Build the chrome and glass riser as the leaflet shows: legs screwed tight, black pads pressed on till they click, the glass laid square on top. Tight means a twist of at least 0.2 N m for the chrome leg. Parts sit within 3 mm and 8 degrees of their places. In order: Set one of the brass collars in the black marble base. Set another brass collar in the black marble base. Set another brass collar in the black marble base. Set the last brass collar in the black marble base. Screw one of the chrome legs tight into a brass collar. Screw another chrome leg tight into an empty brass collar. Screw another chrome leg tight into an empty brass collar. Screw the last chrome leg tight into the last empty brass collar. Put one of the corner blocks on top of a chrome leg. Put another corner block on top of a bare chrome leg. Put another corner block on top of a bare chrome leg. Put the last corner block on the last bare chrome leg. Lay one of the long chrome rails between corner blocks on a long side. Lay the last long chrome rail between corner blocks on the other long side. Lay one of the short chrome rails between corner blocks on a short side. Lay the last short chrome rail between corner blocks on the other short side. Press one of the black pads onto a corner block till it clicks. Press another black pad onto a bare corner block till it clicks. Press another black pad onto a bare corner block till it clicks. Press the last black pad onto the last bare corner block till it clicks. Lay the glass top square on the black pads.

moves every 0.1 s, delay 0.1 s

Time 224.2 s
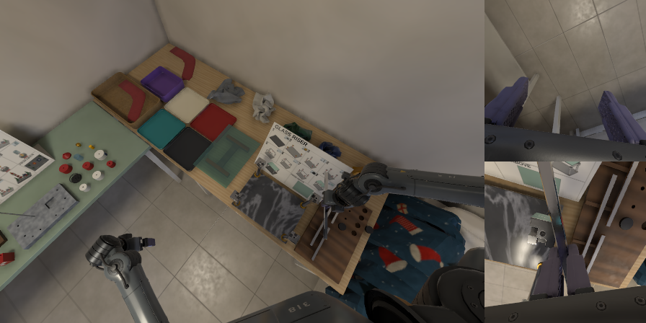C568 R589696283501600500599499489011e645579263 L397709239500600501405500469094e461651176 E483568

R460499535500464500500
R459500533500465500500
R458499533500465500500
R460499532500465500500
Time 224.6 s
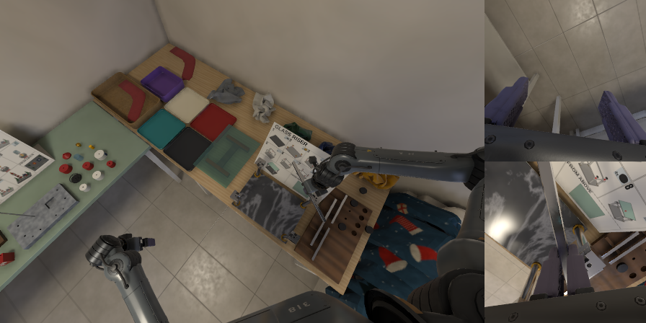C568 R572695298501600501590499543011e633585279 L397709239500600501405500469094e461651176 E483568

R462501530501465500500
R466505526501468500500
R478512516500481500500
R490516507500494500500
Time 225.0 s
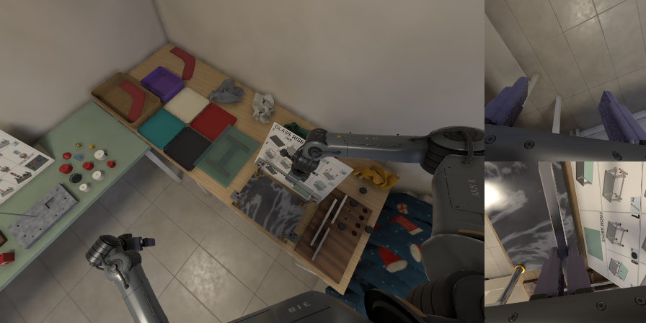C568 R556697310500600501560499580011e617590292 L397709239500600501405500469094e461651176 E483568

R498511501
R500504500
hold
hold
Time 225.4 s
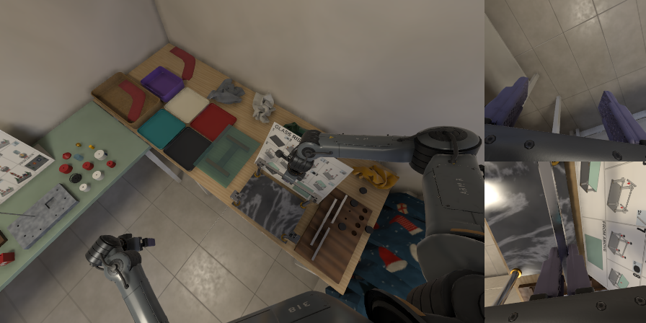C568 R555701311500600501558499581011e613592293 L397709239500600501405500469094e461651176 E483568

R501501499
R501502499
R501503500
R500504500
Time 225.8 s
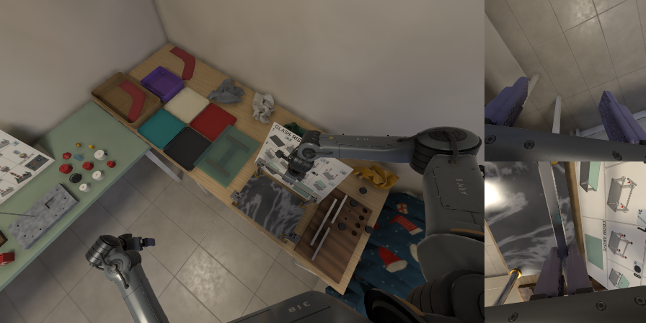C568 R555702311500600501558499581011e614592293 L397709239500600501405500469094e461651176 E483568

R500504500
R500503500
R501502500
R501501500
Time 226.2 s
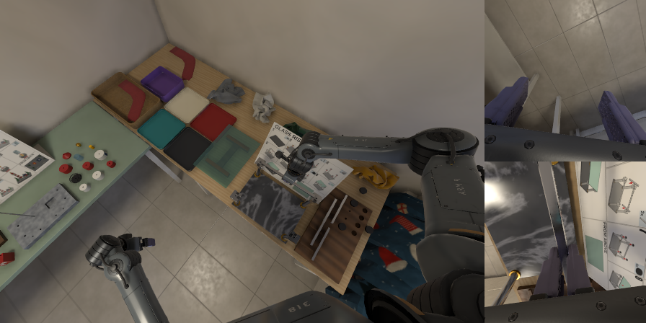C568 R555703311500600502558499581011e613593293 L397709239500600501405500469094e461651176 E483568

hold
hold
hold
R500502500
R499504500
